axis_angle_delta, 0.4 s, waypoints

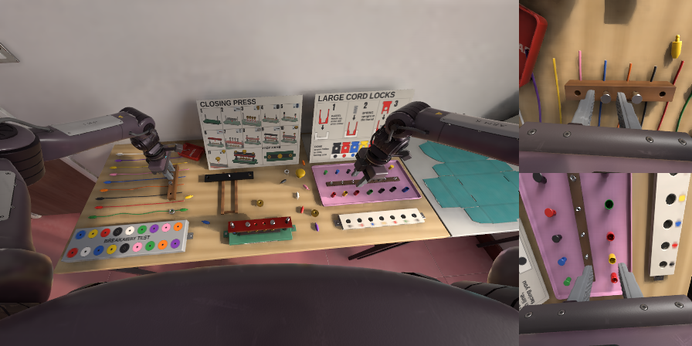R 475 -384 109, 0 0 -100, -100 -5 0, 37. L 564 367 47, 0 0 -100, -100 -6 0, 31. Base. Head -2 56. Camera 128 -2 691, 55 -2 -83, -3 -100 0

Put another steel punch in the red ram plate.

right position: 0.0 0.0 0.0
left position: 0.0 0.0 0.1; rotation: -0.03 -1.00 0.02 0.4; gripper: 0.0
base: 0.0 0.0 0.0
head: -0.1 0.0
